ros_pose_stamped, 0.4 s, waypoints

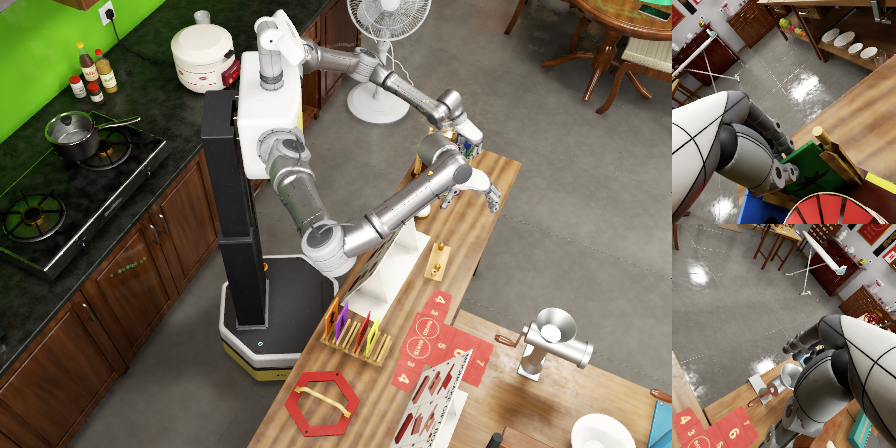R 559 -401 642, 0 0 -100, 100 0 0, 104, tips 9 -10 133, 25 112 135, 6 113 135, -11 113 131. L 751 200 168, 4 -2 -100, -83 56 -5, 0, tips 17 -41 134, 26 -57 135, 7 -56 135, -11 -47 60. Base. Camera 157 -1397 1898, 4 60 -80, 100 -5 1
right_pose: {position: {x: 0.5586, y: -0.4010, z: 0.6425}, orientation: {x: -0.707, y: -0.707, z: 0.001, w: 0.001}}
right_gripper: {position: 0.1037}
right_thumb: {thumb_x: 0.0088, thumb_y: -0.0099, thumb_z: 0.1331}
right_index: {index_x: 0.0249, index_y: 0.1123, index_z: 0.1349}
right_middle: {middle_x: 0.0065, middle_y: 0.1126, middle_z: 0.1353}
right_ring: {ring_x: -0.0114, ring_y: 0.1131, ring_z: 0.1313}
left_pose: {position: {x: 0.7506, y: 0.1996, z: 0.1683}, orientation: {x: -0.469, y: 0.883, z: -0.020, w: 0.014}}
left_gripper: {position: 0.0000}
left_thumb: {thumb_x: 0.0169, thumb_y: -0.0406, thumb_z: 0.1340}
left_index: {index_x: 0.0260, index_y: -0.0568, index_z: 0.1351}
left_middle: {middle_x: 0.0070, middle_y: -0.0563, middle_z: 0.1346}
left_ring: {ring_x: -0.0107, ring_y: -0.0470, ring_z: 0.0602}
base: {forward: 0.0000, left: 0.0000, turn_left: 0.000}

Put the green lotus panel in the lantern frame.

right_pose: {position: {x: 0.5584, y: -0.4011, z: 0.6425}, orientation: {x: -0.707, y: -0.707, z: 0.001, w: 0.000}}
right_index: {index_x: 0.0249, index_y: 0.1122, index_z: 0.1349}
left_pose: {position: {x: 0.7504, y: 0.2001, z: 0.1674}, orientation: {x: -0.469, y: 0.883, z: -0.020, w: 0.014}}
left_gripper: {position: 0.0040}
left_thumb: {thumb_x: 0.0167, thumb_y: -0.0384, thumb_z: 0.1335}
left_index: {index_x: 0.0264, index_y: -0.0593, index_z: 0.1349}
left_middle: {middle_x: 0.0073, middle_y: -0.0585, middle_z: 0.1342}
left_ring: {ring_x: -0.0107, ring_y: -0.0462, ring_z: 0.0606}
